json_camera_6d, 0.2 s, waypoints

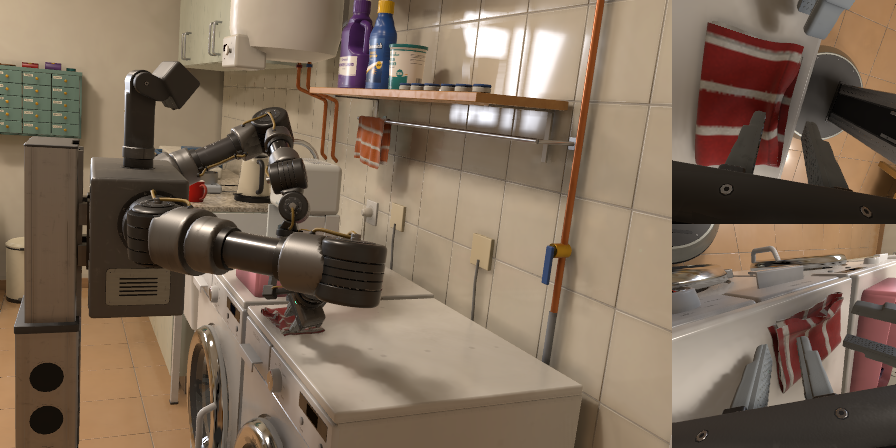R -96 211 1450, -31 53 79, -33 -84 43, 26. L -130 167 1546, -15 99 -7, -88 -17 -44, 36. Base. Camera 1375, 8 -98 -18
{"right": {"position": [-0.096, 0.211, 1.450], "rotation": [-0.889, 0.130, -0.440, -0.334, -0.841, 0.426], "gripper": 0.026}, "left": {"position": [-0.130, 0.167, 1.546], "rotation": [0.450, 0.005, -0.893, -0.880, -0.168, -0.445], "gripper": 0.036}, "base": [0.000, 0.000, 0.000]}

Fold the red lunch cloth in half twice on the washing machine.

{"right": {"position": [-0.096, 0.211, 1.450], "rotation": [-0.889, 0.130, -0.440, -0.334, -0.841, 0.426], "gripper": 0.026}, "left": {"position": [-0.129, 0.164, 1.546], "rotation": [0.450, 0.006, -0.893, -0.880, -0.169, -0.445], "gripper": 0.036}, "base": [0.000, 0.000, 0.000]}
